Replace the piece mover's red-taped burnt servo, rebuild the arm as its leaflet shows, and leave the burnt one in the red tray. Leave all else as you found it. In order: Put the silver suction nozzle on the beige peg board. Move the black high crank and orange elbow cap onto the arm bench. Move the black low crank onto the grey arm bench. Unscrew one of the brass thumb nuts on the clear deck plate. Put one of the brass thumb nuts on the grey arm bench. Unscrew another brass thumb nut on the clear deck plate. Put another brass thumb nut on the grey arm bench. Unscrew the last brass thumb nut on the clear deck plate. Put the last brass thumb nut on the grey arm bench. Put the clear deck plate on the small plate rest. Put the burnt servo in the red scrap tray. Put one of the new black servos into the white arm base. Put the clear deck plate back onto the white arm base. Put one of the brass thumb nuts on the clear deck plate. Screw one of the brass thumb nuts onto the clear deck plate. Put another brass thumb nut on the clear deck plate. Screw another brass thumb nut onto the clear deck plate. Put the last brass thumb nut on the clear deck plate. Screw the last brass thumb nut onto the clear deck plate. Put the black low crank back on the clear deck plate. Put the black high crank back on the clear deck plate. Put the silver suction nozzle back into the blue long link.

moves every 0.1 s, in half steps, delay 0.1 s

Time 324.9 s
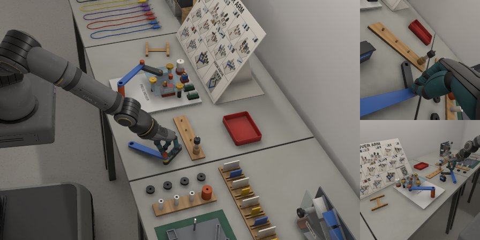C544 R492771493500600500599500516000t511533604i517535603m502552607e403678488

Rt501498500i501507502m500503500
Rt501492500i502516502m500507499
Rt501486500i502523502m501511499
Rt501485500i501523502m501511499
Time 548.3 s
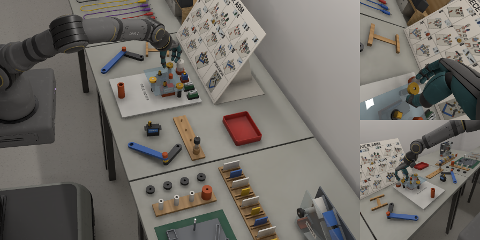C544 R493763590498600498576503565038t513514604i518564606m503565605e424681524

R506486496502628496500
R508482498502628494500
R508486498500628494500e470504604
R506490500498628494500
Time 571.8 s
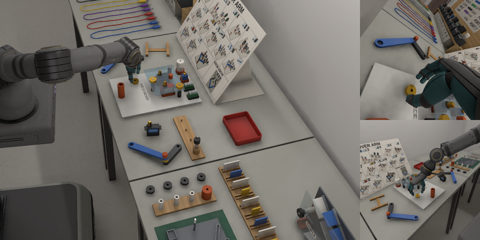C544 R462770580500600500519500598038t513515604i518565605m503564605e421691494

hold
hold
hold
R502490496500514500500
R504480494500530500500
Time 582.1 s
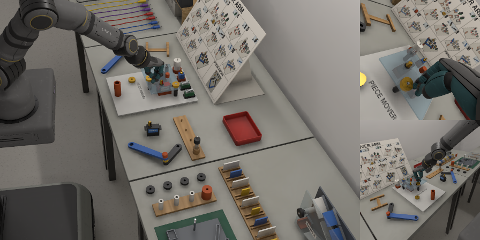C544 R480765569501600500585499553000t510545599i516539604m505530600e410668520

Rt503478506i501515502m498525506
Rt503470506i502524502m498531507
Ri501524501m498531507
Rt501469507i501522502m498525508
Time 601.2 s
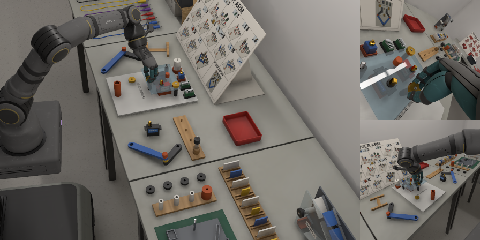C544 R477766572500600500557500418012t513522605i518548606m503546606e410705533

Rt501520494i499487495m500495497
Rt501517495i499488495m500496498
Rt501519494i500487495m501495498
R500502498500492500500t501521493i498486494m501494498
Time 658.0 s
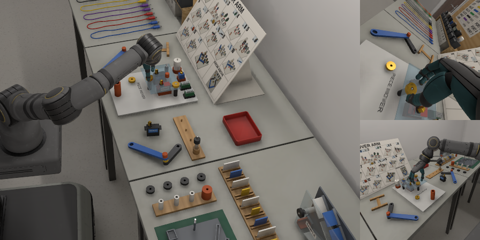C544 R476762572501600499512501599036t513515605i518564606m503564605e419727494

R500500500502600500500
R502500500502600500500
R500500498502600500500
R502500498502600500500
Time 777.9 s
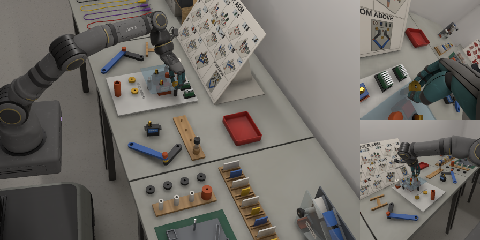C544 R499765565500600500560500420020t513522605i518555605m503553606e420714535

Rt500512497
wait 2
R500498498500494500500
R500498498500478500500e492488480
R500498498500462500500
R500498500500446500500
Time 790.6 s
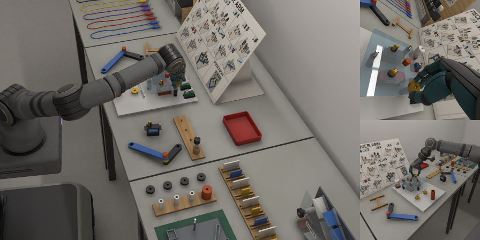C544 R500765565501600500529499596018t512522604i519554605m503551605e427731502

R494500502498458502500
hold
hold
Rt504517495
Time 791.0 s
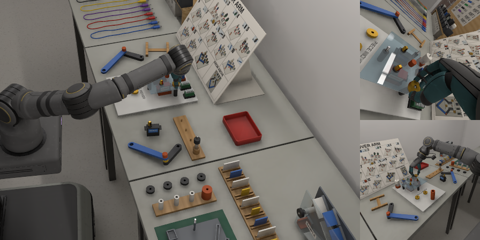C544 R500765565501600501503499600018t512522604i519554605m503550605e431735508

hold
hold
R498498500500500500500
hold
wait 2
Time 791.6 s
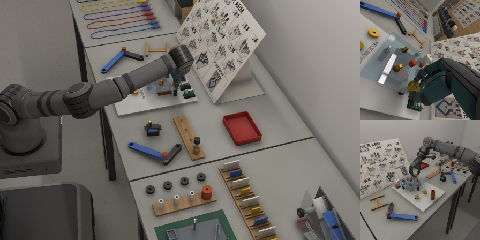C544 R500765565502600501502499600017t512522604i519554605m503550605e432735508

R500498500500500500500
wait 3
R498498500t503515496i498489497
Rt502507499i499495499m500499500
Rt500499500i501500500m500501500
Rt500499500i501501500
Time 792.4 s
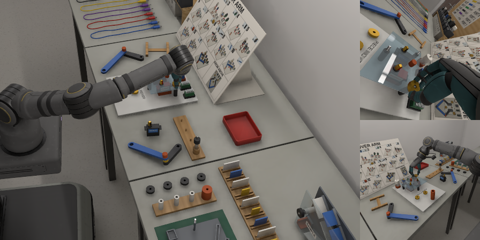C544 R500765565502600501502499600018t513522604i518554606m503550605e432735508

Rt500499500i500502500m500502500
Rt500499500i500502500m500502500
Rt500497500i500504500m500504500
Rt500492500i500508500m500512500
Rt500493499
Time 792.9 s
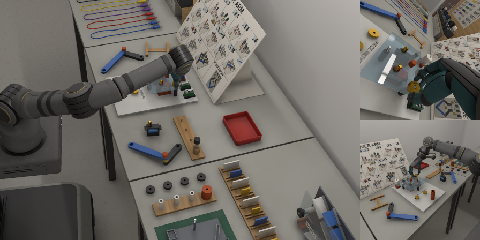C544 R500764565502600501502499600025t512518605i519558606m503554605e432735508

Rt500497499i499505499
Rt501501500m501503500
hold
hold
R498494498t500501500
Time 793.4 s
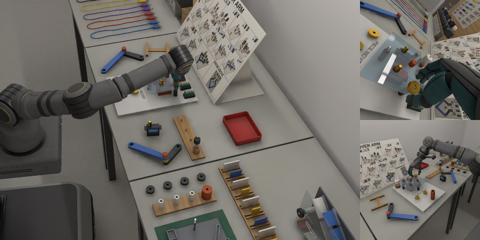C544 R500765565502600501502499600037t513515604i518564605m504564605e431735508

R494488498498500502500
R494482498498512504500
R496480498498528504500
R500484500500554502500
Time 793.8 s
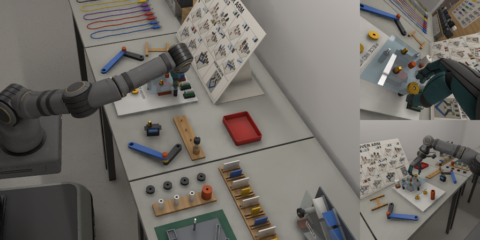C544 R499763565501600500504500600036t513515604i518564605m504564605e431735508

R500488500500576500500
R500494500500592500500
R498498500502598500500e434424470
R500500500502602500500
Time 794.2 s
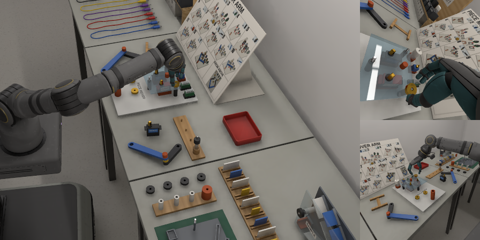C544 R499761565500600499547501588036t513515604i518564605m504564605e423724501

R500500500502602500500
R502500500502602500500
R502500498502602500500e442418568
R500500498500602498500
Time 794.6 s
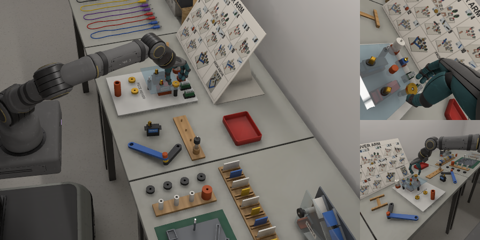C544 R499761566499600500582501557036t513515604i518564605m504564605e415714504

R500498496500604498500
R500496498500604498500e476464584
R502494496500604498500
R502494496500604498500
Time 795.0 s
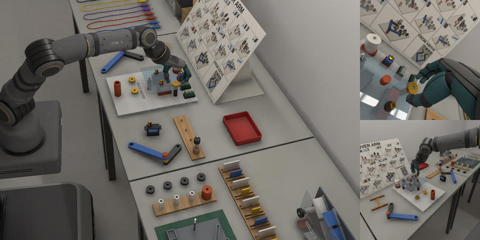C544 R499762565499600500600501506036t513515604i518564605m504564605e408705517

R502496498500604498500
R500496500500604498500
R500498500500604498500
R500500500498594500500
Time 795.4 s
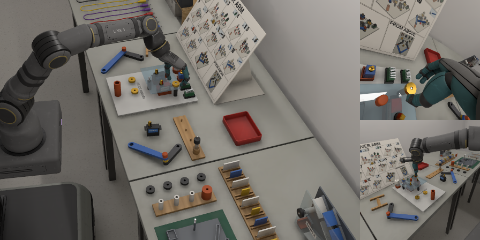C544 R499761565500600501585500448036t513515604i518564605m504564605e413707529

R500500500498580500500
R498508500498556500500
R498514500e524524518
R498522498
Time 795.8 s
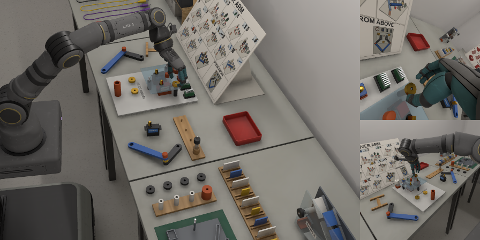C544 R499761565501600500563500422036t513515604i518564605m504564605e418711535

R500522498
R500520500
hold
hold
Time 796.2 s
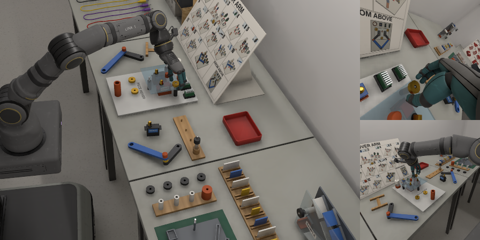C544 R499765565501600500560499420036t513515604i518564605m504564605e419713536

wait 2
Rt500504500i500497500m500497500
Rt500505500i500496500m500495500
hold
Rt500504500i500496500m500495500
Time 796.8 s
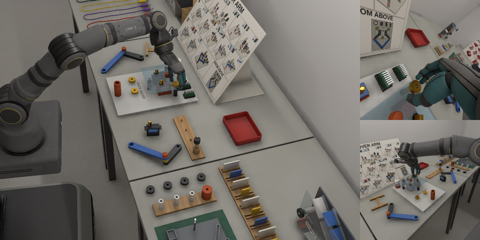C544 R499765565501600500560500420030t513518604i518561605m504561605e420713536

Rt500504500i500496500m500496500
Rm500496500
Rt500501500i500496500m500495500
Rt500499500
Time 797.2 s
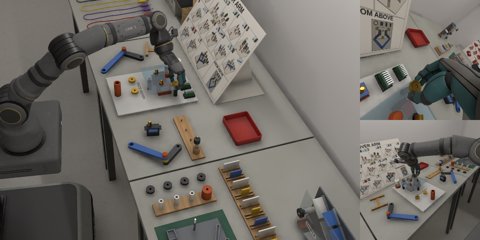C544 R499765565501600500560500420023t513521605i518557605m504556605e419713536

Ri500496500m500498500
Rt500506499i500499500
Rt501513497i499496499m500498499
Rt501519495i499492497m500496498
Rt502517495
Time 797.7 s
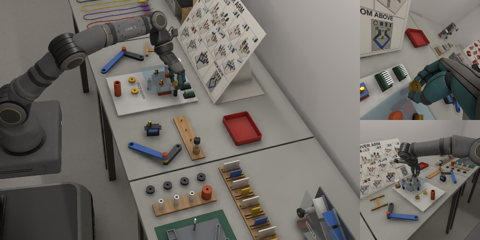C544 R499765565501600500560500420020t512523604i518556605m504554605e419713536

Ri500490497m500494498
hold
R500498498500496500500
R500498498500482500500
R500498498500464500500
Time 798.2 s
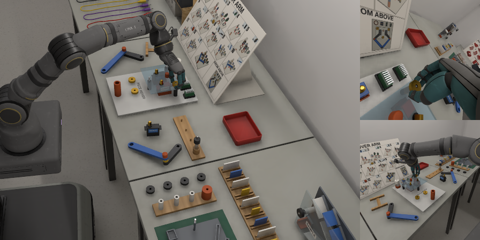C544 R499765565501600500562499421019t512523604i518555605m503554605e419713535

R500498498500448500500
R500498498500440500500
R500498500500434500500
R500498500500432500500
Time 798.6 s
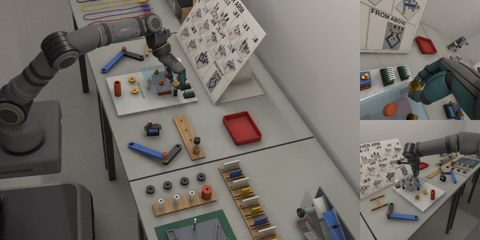C544 R499765565501600500579499439018t514523604i518555605m503553605e416709532

R500498500500432500500
R500498500500432500500e474484456
R502498500500432500500
R502498500502432500500
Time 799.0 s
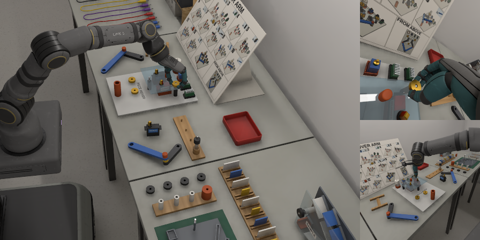C544 R499765565501600500596499470018t514524604i518555605m503553605e411705526

R502498500502430500500
R502498502502430500500
R500498502500430500500t500515495
R500498502500432500500
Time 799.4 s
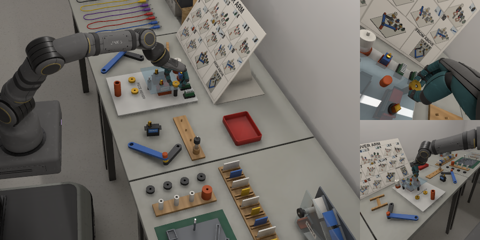C544 R499765565500600500600500507018t514524604i518555605m503553605e408705519

R500498502500432500500
R500498500500432500500e530542432
R500498500500432500500
R500498500500430500500
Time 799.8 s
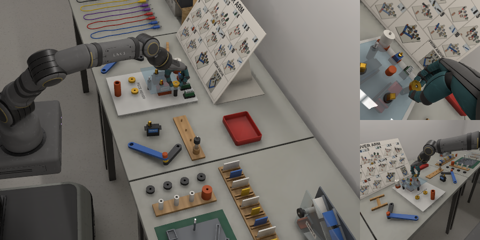C544 R499765565500600500591500542019t512523604i518555605m503554605e411708510

R500498500500430500500
R500498500500430500500
R500500500502432500500
R498500500500432500500
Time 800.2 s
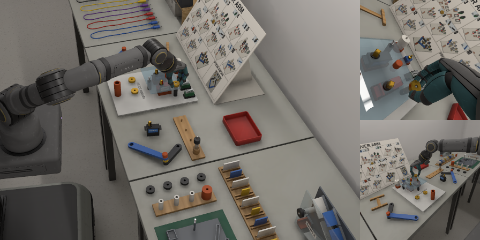C544 R499765565501600500570500571018t512523604i518555605m503553605e417717502

R498500500500432500500
R498500502500430500500
R498500500500430502500
R498500500500432502500
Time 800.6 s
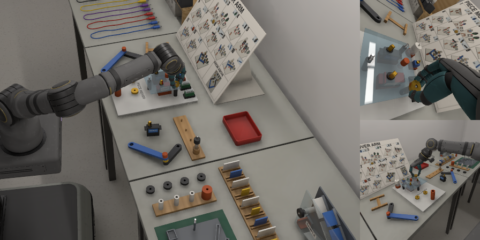C544 R499765565501600500536499593018t512523604i518555605m503553605e425729501

R498500500500436502500
R498498500500444500500
R496500500500462500500
hold
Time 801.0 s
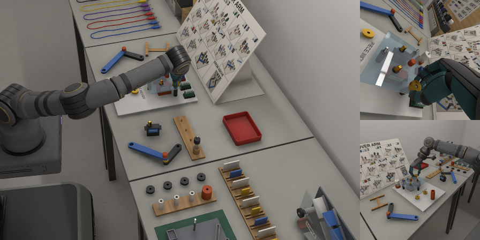C544 R499765565500600501508499600018t512524604i518555605m503553605e430733506

R496498500498492500500
hold
hold
hold
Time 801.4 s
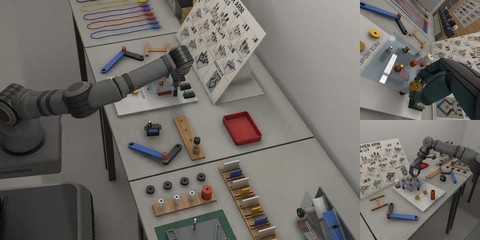C544 R499765565500600500502500600018t512524604i518555605m503554605e431735508

R498498500500500500500
hold
Rt503515496i499490497
hold
Rt502511497i499493498m500496498
Rt501504499i500498499m500499499
Rt499500500i501501500m500501500
Rt500499500i501501500m500502500
Rt500499500i500502500m500502500
Rt500498500i500503500m500503500
Rt501495500i500506500m500507500
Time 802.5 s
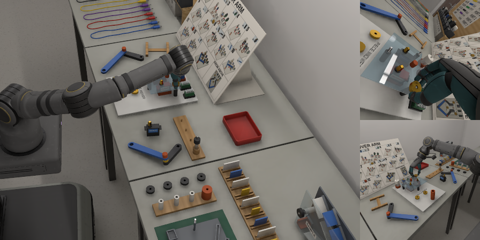C544 R499765565500600501502499600023t511521604i518557605m503556605e431735508

Rt501493500m500508500
Rt501495500i500504500
hold
R502498498
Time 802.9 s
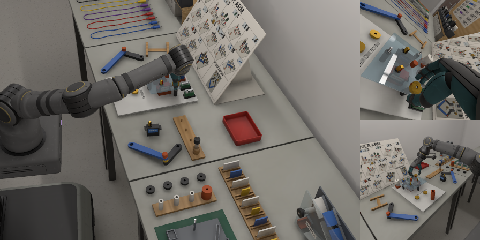C544 R499765565500600500502500600036t512515604i518563605m503564605e431734508

R502492498
R502484498500504500500i500501500
R502480500500516500500
R502480500500534500500
R502484500500560500500
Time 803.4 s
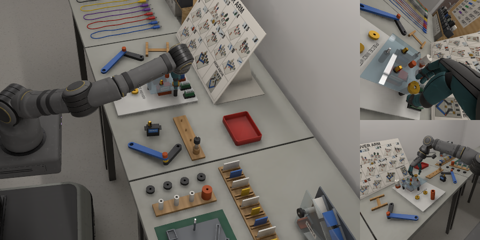C544 R499763565500600500504500600037t512515604i518563605m503564605e431734508

R502492500500580500500
R502496498500594500500
R502500498502600500500e434422478
R500500498502602500500
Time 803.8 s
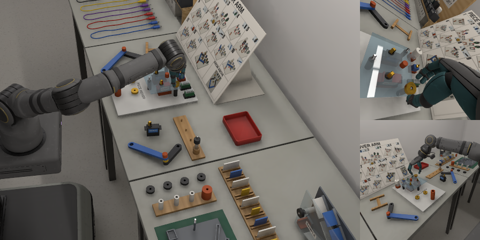C544 R500761565500600499539500592037t512515604i518564605m503564605e424726503

R500500498502602500500
R500500498502604500500
R500500498500604500500
R500498498500604500500e454436586
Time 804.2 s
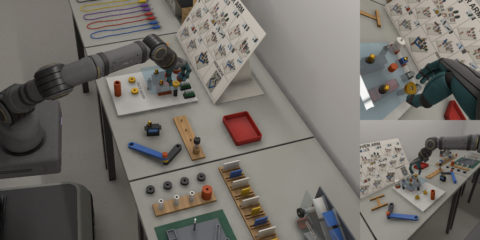C544 R500762565500600500581500559037t512515604i518564605m503564605e414713505

R500496500500604498500
R502494498502604498500
R502494500500604496500
R502494498500604498500
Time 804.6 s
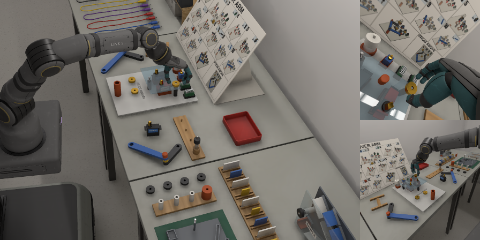C544 R500762565499600500600501509037t512515604i518564605m503564605e408704518

R502496500500604498500
R500498500500604498500e546534558
R500500500498602500500
R498502500498590500500
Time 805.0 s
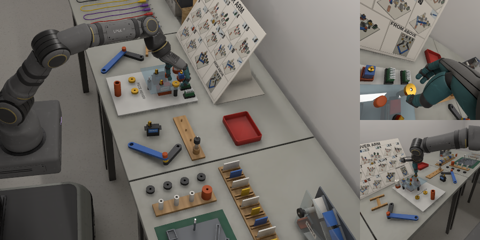C544 R500761565500600501590500456037t512515604i518564605m503564605e411706528

R498504498498574500500
R498510500498548500500
R500514498
R500518500
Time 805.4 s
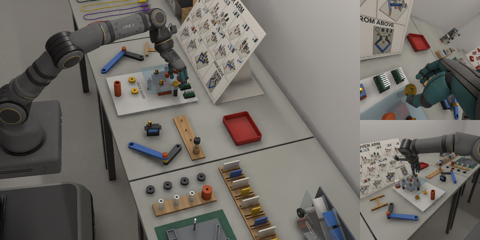C544 R500762565501600500563500422037t512515604i518564605m503564605e418712536

R500518498
R500514500
hold
hold
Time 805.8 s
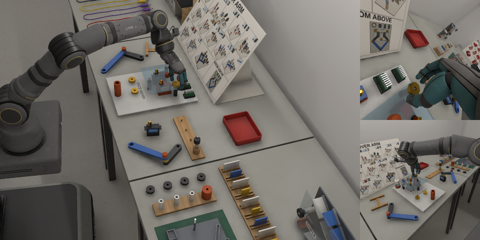C544 R500764565501600500560499420037t512515604i518564605m503564605e419713537

hold
R500500498
hold
Rt500503500i500498500m500497500
Rt500505500i500496500m500495500
hold
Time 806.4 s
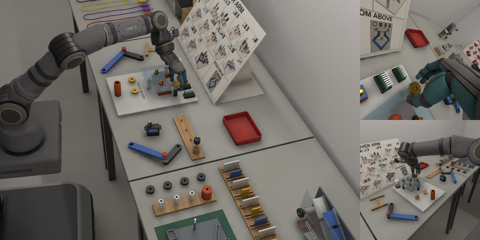C544 R500765565501600500560500420035t512516604i518563605m503563605e419713536

Rt500504500i500496500m500495500
Rt500499500i500496500m500495500
Rm500495500
Ri500496500m500495500
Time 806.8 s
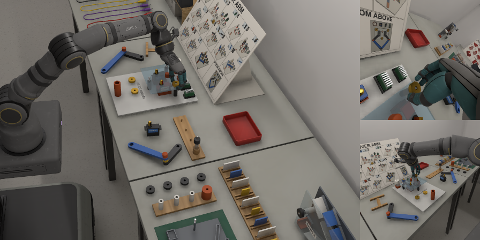C544 R500765565501600500560500420027t512518604i518558605m503556605e419713536

Ri500496500m500495500
Rm500495500
Ri500496500m500495500
Ri500496500m500497500
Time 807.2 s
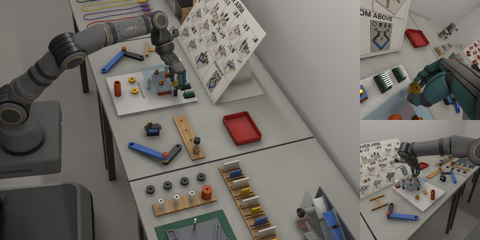C544 R500765565501600500560499420023t512517604i518554605m503551606e419713536

Rm501500500
Rt501502500i499500500m500498499
Rt501509499i499497499m500496499
Rt501515497i499493497m500494497
Rt501517496i500490496m501493497
hold
Rt502516496i500490497m501492497
Ri499490497
R500498500500498500500
R500498500500484500500
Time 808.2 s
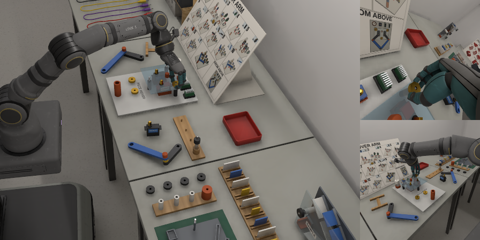C544 R500765565500600500560499420019t512520604i518551605m504550606e419713536

R500498500500468500500
R502498500500450500500
R502498500500440500500
R502498502500434500500
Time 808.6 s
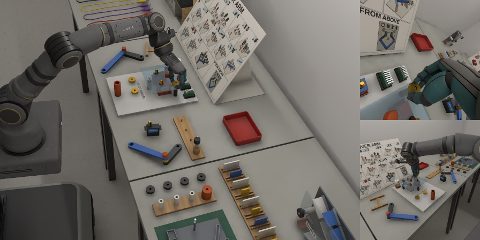C544 R500765565500600500572499431018t513519604i518551605m504549605e417711534

R502498502500432500500
R500498502500432500500e470476456
R500498502502432500500
R500498502502432500500
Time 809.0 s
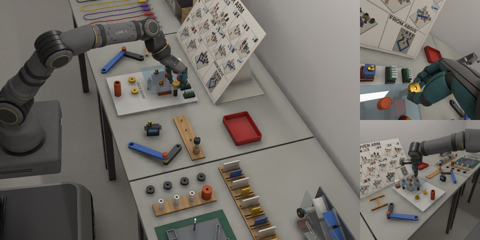C544 R500765565500600500592499460018t513519604i518551605m504549605e412706528

R500498502502432500500
R500498500500432500500
R500498500500432500500
R500498500500430500500
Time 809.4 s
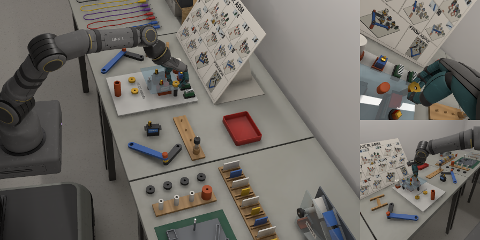C544 R500765565500600500600500500018t513520604i518551605m504549606e409704520

R500500500500430500500
R500500502500430500500e520530436
R500498500500432500500
R500498502500432500500t499517496m500493497
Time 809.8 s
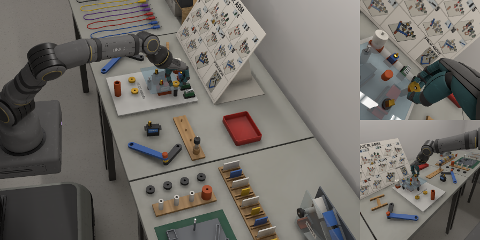C544 R500765565500600500595500532018t513520604i518551605m504549605e410706514

R500498500502432500500
R500498500502432500500
R500498500502430500500
R500498500500430500500
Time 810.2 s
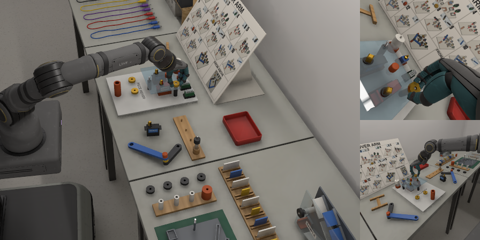C544 R500765566500600500578500563018t513520605i518551605m504549605e415714505

R500500498500430500500
R500500498500432500500
R500500498500432500500
R500500498500432500500
